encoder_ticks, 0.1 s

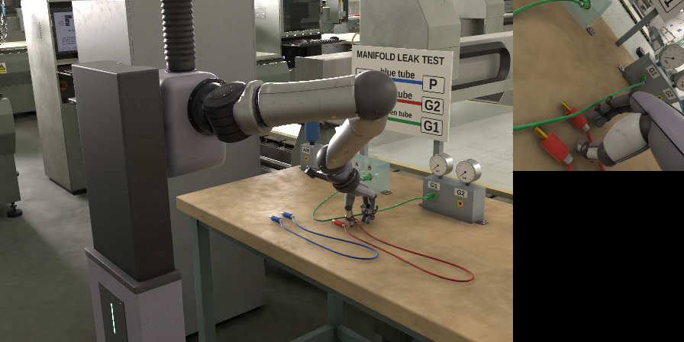R joints 115 60 29 132 24 53 -74, 414 -180 14, 0 2 -100, 100 -8 0, 30, tips 12 18 104, 20 61 105, 5 61 105, -8 34 55. Torso joints 779. Base. Camera -619 -1169 569, 57 77 -29, 80 -60 -4
3356,2731,2376,3552,2324,2652,1206,30,12,18,104,20,61,105,5,61,105,-8,34,55,779,0,0,2048

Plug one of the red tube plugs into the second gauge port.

3331,2698,2398,3548,2324,2667,1235,30,12,18,104,20,61,105,6,61,105,-8,34,55,779,0,0,2048
